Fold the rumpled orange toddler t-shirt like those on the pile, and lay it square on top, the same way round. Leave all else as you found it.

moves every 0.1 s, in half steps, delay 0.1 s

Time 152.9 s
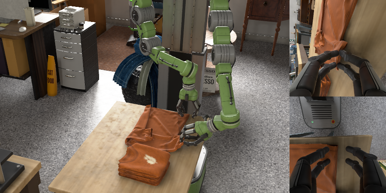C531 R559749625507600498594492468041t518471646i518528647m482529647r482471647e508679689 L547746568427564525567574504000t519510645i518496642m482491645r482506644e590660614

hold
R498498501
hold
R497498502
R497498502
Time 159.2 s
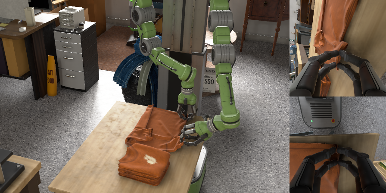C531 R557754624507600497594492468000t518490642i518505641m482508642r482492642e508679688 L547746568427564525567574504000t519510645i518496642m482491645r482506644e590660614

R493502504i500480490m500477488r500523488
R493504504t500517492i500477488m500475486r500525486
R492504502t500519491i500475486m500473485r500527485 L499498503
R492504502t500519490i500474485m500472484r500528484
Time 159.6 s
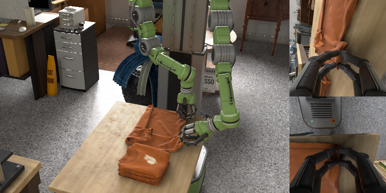C531 R556754624508600497594492468000t518491643i518506641m482508643r482492643e507679688 L547746568427564525567574504000t519510645i518496642m482491645r482506644e590660614

R491504505m500472483r500528483
Rt500520489i500473484m500471482
R494506506r500529482
hold
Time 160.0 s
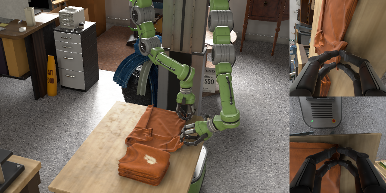C531 R556754624508600497594492468000t518491644i518506642m482508643r482493643e507679689 L547746568427564525567574504000t519510645i518496642m482491645r482506644e590660614

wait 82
R496502505 L498490504
R496498505 L497484502
R496492505 L494482506499502498500
R496488505 L493478507496502498500
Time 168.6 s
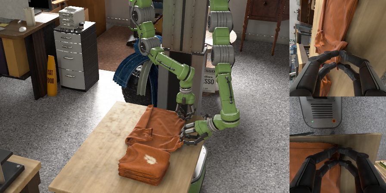C531 R555753625507600498594492468000t518491644i518506642m482508643r482493643e507679689 L547745568428564525567574504000t519510645i518496642m482491645r482506644e590662617

R495486503499500498500i500473484 L489476509496502498500e493530539
R493484504 L486474511493504497500
R489482505499500498500 L480474510492506495500
R485484507498500497500 L476474510491506494500
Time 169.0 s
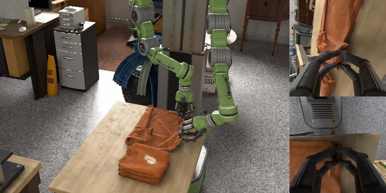C531 R554751625508600497594491468000t518491644i518506642m482508643r482493643e505680690 L545741569430567524569572500000t519510645i518496642m482491645r482506644e588668625

R484484508 L467476511489508493500
R480482510498498497500 L463478516488510491500
R476484510498498497500 L458480516485512491500
R474488511500500496500 L457484517484512489500
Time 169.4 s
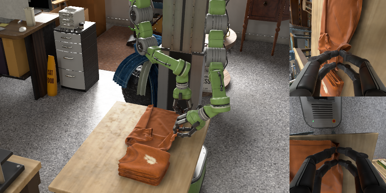C531 R551747626511599496594489468000t518491644i518505642m482508643r482493643e503681694 L539736571435573523573568491000t519510645i518496642m482491645r482506644e585671631

R476488510499500494500 L453488519483514487500
R474490511497498495500 L450494519483516487500
R471496510497498495500 L448500518483516487500
R470498509497498495500 L449506517483516484500
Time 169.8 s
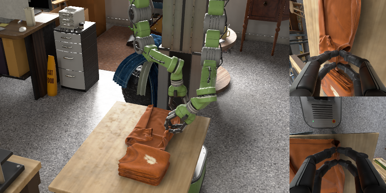C531 R546745628514599495594485469000t518491644i518505642m482508643r482493643e499681699 L529734574445581520577559476000t519510645i518496642m482491645r482506644e580673637

R471500510499498494500 L452510517483516484500
R472504512500500496500 L453512515484516486500i500527483
R476506510498500497500 L459516513487514487500
R480508510498498497500 L463516513488512488500
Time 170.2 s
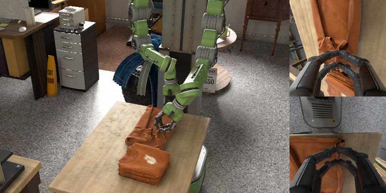C531 R540745630518598494593481470000t518491644i518505642m482508643r482493643e496682704 L519736577456588516579546460000t519510645i518496642m482491645r482506644e575673639

R483508506498500497500 L470518512490510492500
R485510507498500497500 L476520510493510493500
R489512505 L481522507493508493500
R490512503 L485522507494506494500
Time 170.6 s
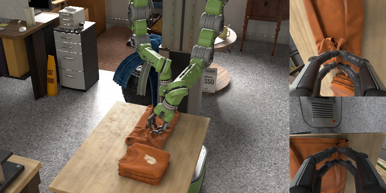C531 R536747631521597493593478471000t518491644i518505642m482508643r482493643e494682707 L513740579464592513579538451000t519510645i518496642m482491645r482506644e571672638

R492512502 L489520505
R495512503499500498500 L493518504499502498500
R498512504 L497516502
R499508503 L498514501497502499500
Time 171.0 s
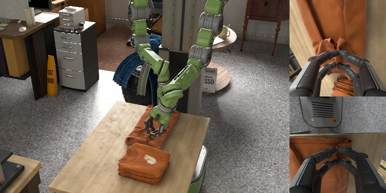C531 R534749631522597492593477471000t518491644i518505642m482508643r482493643e494682708 L510745579467594512578534448000t519510645i518496642m482491645r482506644e568672638

R499504503
hold
L501498502
hold
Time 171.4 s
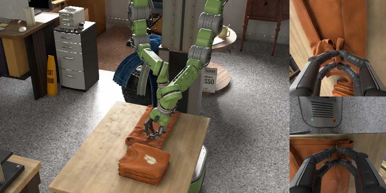C531 R534751632522597492593477471000t518491644i518506642m482508643r482493643e494682709 L510747579468594512578533447000t519510645i518496642m482491645r482506644e568672637

hold
hold
R503500501 L501500502
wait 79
R496496505501500502500 L498496501
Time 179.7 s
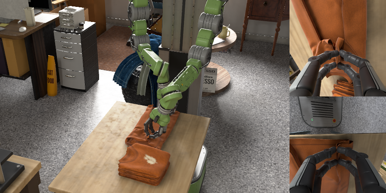C531 R534751631522597492593477471000t518491644i518506642m482508643r482493643e494682709 L510747579468594511578533447000t519510645i518496642m482491645r482506644e568672637

R490492506502500503500 L497496502
R485492509 L493496504
R486496511 L493498507
R486504511 L491500505
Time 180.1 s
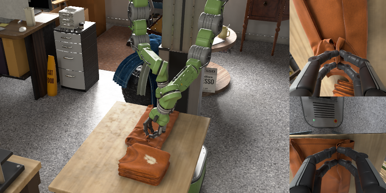C531 R532750633521598493593478471000t518491644i518505642m482508643r482493643e494682709 L509747580468594512578533447000t519510645i518496642m482491645r482506644e568671637

R486508508 L493504504
R489508505 L495504503
R493506504 L497502502
hold
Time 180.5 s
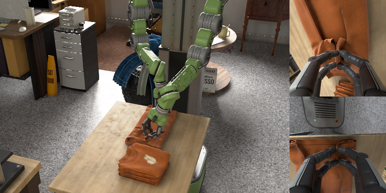C531 R529751634521598493593478471000t518491644i518505642m482508643r482493643e493682711 L508748580468594512578533447000t519510645i518496642m482491645r482506644e567671637

L499498503
hold
hold
R500498500
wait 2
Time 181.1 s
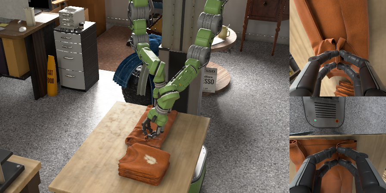C531 R529751634521598493593478471000t518491644i518505642m482508643r482493643e493682712 L507748580468594511578533447000t519510645i518496642m482491645r482506644e567671637

R501500502
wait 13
R497500502t500519490i500476486m500473485r500526485 L498498504t499479488i500525485m500531481r500472482
R493500504t500515493i500480490m500478489r500522489 L494496506t499488494i500513494m500518490r500484491
R493500504t500510495i500487494m500485493r500514493 L493494507t500504500i500493502m500498499r500504500
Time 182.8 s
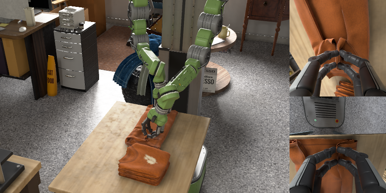C531 R529751634521598493593478471000t518491644i518506642m482508644r482493643e493682712 L507748580468594512578533447000t519510645i518496642m482491645r482507644e567671637

R492498502t500501499i500500501m500498499r500502499 L493494507t500505501i500489504m500494501r500509502
R492498502t500488502i500516504m500513503r500487503 L494492506t500511501i500481504m500486502r500516502
R492496502t500484502i500521504m500518503r500482503 L495490508t500513501i500482502m500484502r500517502
R495492503t500485502i500519503m500517503r500483503 L496484505i500489501m500489501r500511501
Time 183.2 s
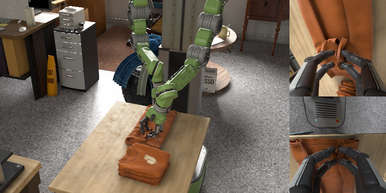C531 R527751634521598493593478471013t518484646i518513645m482513645r482487645e493681713 L505746581468594511578533447020t519518646i518482646m482482646r482518646e566671638

R499484503t500494501i500509501m500508501r500491501 L499480503m500495500
R501476502i500502500r500497500 L501474502m500499500r500501500
R501472502t500501500 L501472502
R501480502 L501480502
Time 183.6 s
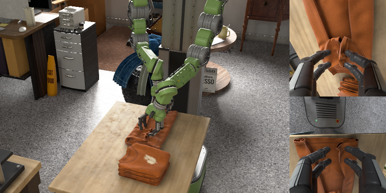C531 R526748634521598493593478471036t518474647i518526647m482525647r482474647e493681713 L505742582468594511578533447034t519525646i518475647m482475647r482525646e567671639

hold
L501498502
hold
hold
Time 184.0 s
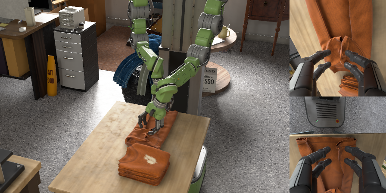C531 R526746635521598493593478471035t518475647i518525647m482525647r482474647e493681713 L505740582467594511578533447034t519525646i518475647m482475647r482525646e567671639

R496492505499494503500 L509494506498504497500
R490484506500486507500 L519488512494510494500
R483474510500478512500 L530480515490516492500
R481468514499472514500 L536474518489522490500
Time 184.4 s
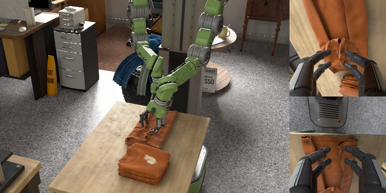C531 R525744635518598494596481477035t518475647i518525647m482525647r482474647e493681714 L508739583471595510576530442034t519525646i518475647m482475647r482525646e568672640

R477474516499470514500 L540478523489526490500
R479480515498470513500 L538486528489528493500
R481490514495468510500 L535492535488526496500
R483496515494468509500m500501500 L531496540489526497500i500499500m500499500r500501500
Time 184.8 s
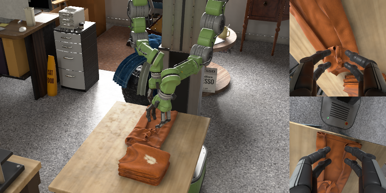C531 R520739638510599496599490499035t518475647i518525647m482525647r482474647e492680715 L516735588478597507565520427034t519525646i518475647m482475647r482525646e571674647

R484500517494468509500 L530498542489528497500
R484502517494468509500t500499500i500501500r500499500 L530502542489528497500t500501500
R483504515493468507500 L530504542489528497500
R483502515493468507500 L528502542487528498500
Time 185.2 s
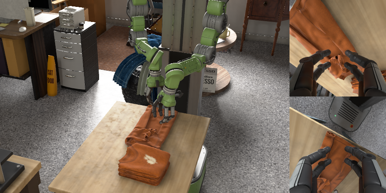C531 R516739641506600492597496523036t518474647i518526647m482526647r482474647e491679720 L522735596480598502550512414035t519526646i518474647m482474647r482526646e578678657

R482502516494468509500 L528500542487528498500
R482500516492468510500t500499500i500501500m500501500 L530500542489526497500t500501500i500499500m500499500r500501500
R482502516491468508500 L530502542489526497500
R482502516493468507500r500499500 L532504544487528498500i500499500m500499500r500501500
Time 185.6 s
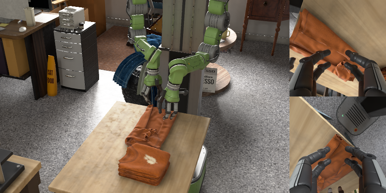C531 R512740644502599488589503545037t518473647i518527647m482526647r482474647e489678725 L528735604482598497532503405037t519527646i518474647m482474647r482526647e584680667

R483502515493468507500 L530504545487528498500i500499500
R484500517494468509500t500499500i500501500m500501500 L532502544489526497500t500501500i500499500m500499500r500501500
R483500518494468509500 L530502542489526497500
R483502518493468507500 L529502543487528498500
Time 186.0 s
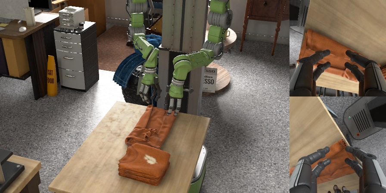C531 R509740647501599484578509562039t518473647i518527647m482527647r482473647e488676731 L534736612482598493515495401038t519527646i518473647m482473647r482527647e592680677

R486504516491468508500 L527506544487528498500
R489506516492470510500 L524512546487526498500
R495512515494470509500 L519520554486524497500
R500516512494470509500 L517526562485524495500
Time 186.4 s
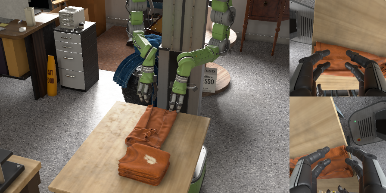C531 R505741650499598478558518579040t518472647i518528647m482527647r482473647e487673738 L539737623482597486493485401039t519528646i518473647m482472647r482528647e602678687

R506520513495470510500 L516528565485524495500
R506520513495472510500 L514528562486522497500
R506516510495478508500 L514522550487518498500
R504510507496484505500 L511516538492514498500
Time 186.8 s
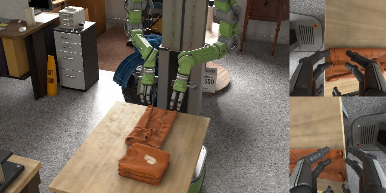C531 R506745653498597474539525589040t518472647i518528647m482527647r482473647e483672741 L542743636483596479476475406039t519528646i518473647m482472647r482528647e615675691

R502504503498492504500 L507508519496508500500
L501504506
hold
hold
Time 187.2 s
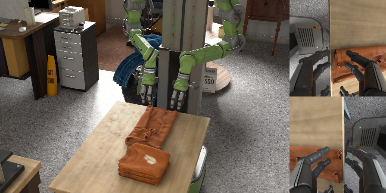C531 R506746654497596473534527590040t518472647i518528647m482527647r482473647e481671742 L544745639481595477471472408039t519528646i518473647m482472647r482528647e622673691

hold
R500500500
R499502498
hold
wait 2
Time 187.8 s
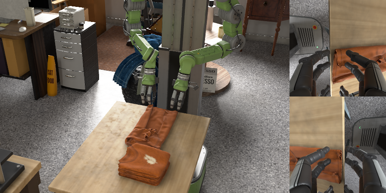C531 R506746653497596473534527590040t518472647i518528647m482527647r482473647e481672742 L544745639481595477471472408039t519528646i518473647m482472647r482528647e621673691

R500514500 L500516500t500502500i500498500m500498500r500502500
R499526498 L502532499
R499532498 L502536499i500498500m500498500
R500530500 L503532501
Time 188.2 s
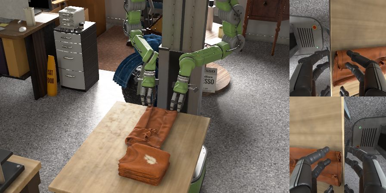C531 R506750653497596473534527590040t518472647i518528647m482527647r482473647e482672741 L544749639482596477471472408042t519530646i518471647m482471647r482529647e621673691

R501524502 L501526502
R501518502 L500518500
R500512500 L499512498
R498506501t500501499i500499499m500498499r500501499 Lt500498500i500502500m500502500r500498500
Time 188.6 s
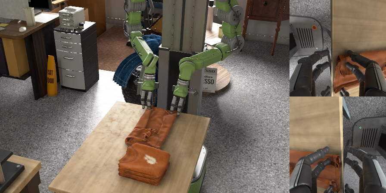C531 R506755653497596473534527590040t518472647i518528647m482527647r482472647e482673740 L544754639481596477471472408043t519530646i518470647m482470647r482530647e620674690

R499502503t500505499i500493499m500493498r500507499 L503502501i500505499m500505499r500495499
R500500504t500503500i500497500m500497500r500502500 L504500502t500492498i500513497m500513497r500487497
R500500504t500503499i500495499m500495499r500506499 L504500502t500497500i500503500m500504500r500496500
R501500506t500510497i500485495m500485495r500517495 L502500503t500496499i500506499m500506499r500493499
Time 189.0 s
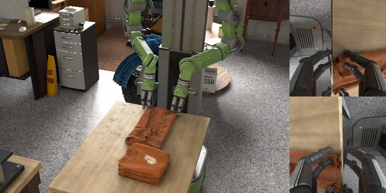C531 R506755654497596472534527590032t518476646i518524646m482523646r482474646e482673740 L544754639481595477471472408030t519525645i518478645m482478645r482523645e620674690

R501500506t500504500i500497500m500498500r500504500 L501498506t500488497i500517495m500516495r500483495
R501500506i500499502m500499502r500502502 L501498506t500485495i500521492m500521492r500478492
R502498503i500505503m500505503r500498502 L502498503t500480493i500527488m500526488r500472488
R502498503t500504499i500493498m500492498r500507498 L500498500m500521491r500481492
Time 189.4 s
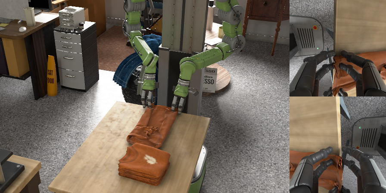C531 R507755655497596472534527590022t518480646i518518646m482518646r482480646e481672741 L545754641482596477471472408006t519512642i518489642m482490642r482508641e621673690

R502500503t500501500i500498500m500498500r500502500 L499498498t500495500i500515495m500515495r500488496
R501500502t500503501i500496501m500496501r500503501 L497498499t500502503i500509498m500510498r500492499
R501498502t500502501i500498501m500499501r500502501 L497498499t500505504i500503501m500504500r500497501
R501498502t500504500i500496500m500496500r500504500 L498498501t500508505i500491504m500493503r500508504
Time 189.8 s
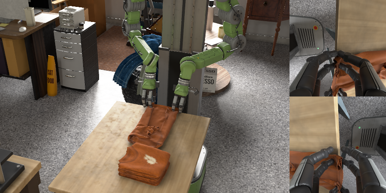C531 R507754656497596472534527590017t518483646i518515647m482515647r482483646e480672741 L545754642482596477471472408000t519507642i518493643m482491644r482509643e622673690

R502500503t500505500i500496500m500496500r500505500 Lt500505504i500494503m500496502r500506503
R500502504i500495500m500495500 L499500503t500498500i500505499m500507498r500495499
R500502504t500504500i500495500m500495500r500505500 L500500504i500510497m500510497r500491497
R500502504t500505500i500495500m500494500r500506500 L500500504t500494497i500511496m500511496r500489496
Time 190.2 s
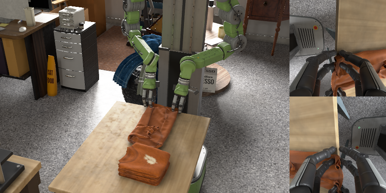C531 R507754656497596472534527590006t518488646i518510647m482510647r482485647e479672741 L545753642481595477471472408002t519510645i518492644m482491645r482510645e623673689

R500502504i500495500m500494500 Lt500495498i500508497m500510496r500489496
Rt500504500i500495500m500494499r500502499 Lt500494498i500507497m500511496r500488495
Rt500505500i500495500m500493499 Lt500503502i500495503m500495502r500504501
Rt500505500i500494499 Lt500500502i500498503
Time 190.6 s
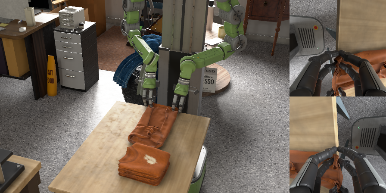C531 R508754657497596472534527590000t518492647i518506647m482506647r482484648e478671742 L545753643481595477471472408000t519508645i518496643m482493645r482510645e623673689

Rt500506499i500494499m500495499 Lt500499502i500500503
Rt500507499 Lt500497501m500498501r500502501
Rt500509496i500487494m500489495r500513495 L500502500t500496500i500505500r500502501
Rt500518490i500475485m500477487r500525488 Lt500495500i500506500
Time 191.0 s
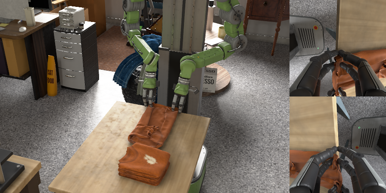C531 R508753657497596472534527590000t518493648i518505649m482503647r482484648e478671742 L545753643481595476471472408000t519508647i518494647m482488646r482514646e623672689

Rt500527483i500463474m500466476r500537479 Lt500494499i500506499
Rt500529481i500461470m500463472r500541475 Lt500493499i500502499
Rt500528482i500461471 Lt500494497i500509496m500505498r500495498
Lt500491496i500514494m500510497r500491497
Lm500509497
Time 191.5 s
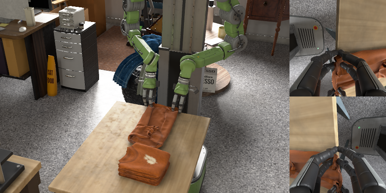C531 R508754657497596472534527590000t518495647i518504648m482501646r482486647e478671741 L545752643482595476471472409000t519507648i518494648m482489646r482514646e624672689

Li500514494r500494498
Lt499490495i500515493m500506497r500493497
Lt499489495i500516492m500508496r500491496
Lt500488495i500517492m500509496r500490496
Lt500487494i500519490m500510495r500489495
Li500520490m500511495r500488495
Lt500486493i500521489m500512494r500487494
Lt500485492i500522488m500514493r500485493
Lt500484492i500523487m500515493r500484493
Lt500483492i500524486m500516492r500483492
Lt500483491i500526485m500517491r500482491
Lt500482490i500527484m500518490r500481490
Lt500481490i500528483m500520489r500480490
Lt500480489i500529482r500478489
Li500530481m500522488r500477488
Lt500479488i500531480m500523487r500476487
Lt500478488i500532479m500524486r500475487
Lt500477487i500533478m500525485r500474486
Li500534477m500526484r500473485
Lt500476486i500535476m500527483r500472484
Lt500475485i500536475m500528482r500471483
Lt500474484i500537473m500529481r500470482
Li500538472m500530480r500469481
Lt500473483i500539471m500531479r500468480
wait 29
R497492495502498499500 L500492496502500499500
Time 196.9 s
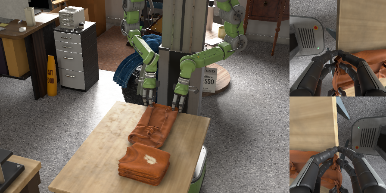C531 R508754657497596472534527590000t518495647i518504648m482502646r482486647e478671742 L545753643482595477471472408000t519506647i518496647m482493645r482510645e624672689

R495478489 L498478489503500498500
R494468483503500498500 L493468485504500500500
R493464481 L491464482
R493460476504500500500 L492462479503502498500
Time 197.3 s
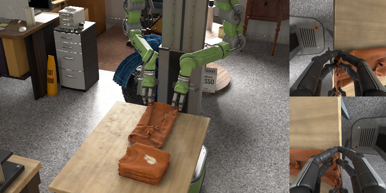C531 R507749655498596474533525591000t518495647i518504648m482502647r482486647e481672742 L545748641482596479471474408000t519505646i518496647m482493645r482509645e622673691

R491460473504500500500 L493462476503502498500
R491458466504500500500 L490460469504500500500
R490456464504500500500 L489458462504500500500
R488456461506500499500 L487456459505500497500
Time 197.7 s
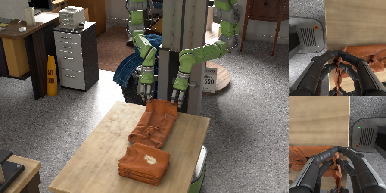C531 R505740649499597476533523592000t518495647i518504648m482502647r482486647e486673739 L543739635482597481470477407000t519505646i518496647m482493645r482509645e617674692

R486456457506500499500 L487456459505500497500
R485454453506500499500 L484454454505500497500
R483454449506500499500 L484454451505500497500
R483452445506500499500 L483450445505500497500
